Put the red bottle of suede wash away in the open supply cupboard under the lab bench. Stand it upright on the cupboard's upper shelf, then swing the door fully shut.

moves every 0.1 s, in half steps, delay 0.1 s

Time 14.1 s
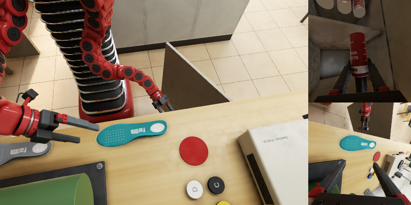C563 R450636289562579507576439522080e377605314 L527734338558539428578500562040e438704398

R500544503e502544499 L498542501e501548494
R500536503e502536499 L498536501e500542493
R500524503 L498526501e499532496
hold
R498504501
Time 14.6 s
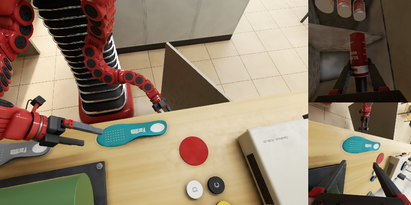C563 R450644289562579507576439522080e377614314 L527743338558539428578500562040e438713397

hold
hold
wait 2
L505512469500502500500
L509526438
L513538403500504500500
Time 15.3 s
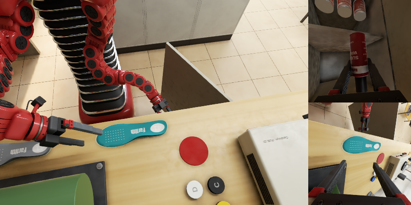C563 R450645289562578506576439522080e377615314 L527744336557538428578500562040e439714397

L517542385
L518538373501506502500
L517534368
L517530368503506500500
L517528371502506499500
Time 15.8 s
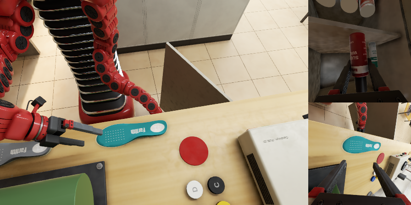C563 R450645289562578506576439522080e377615314 L531753311555538426580501560040e449717387

L511532393
L507534422
L505530456
L506522481
L502514496501500502500
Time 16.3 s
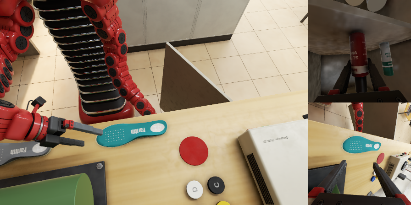C563 R450645289562578506576439522080e377615314 L533760292553539425582500558040e465717379

L503504500
hold
hold
L500502500500500500524
hold
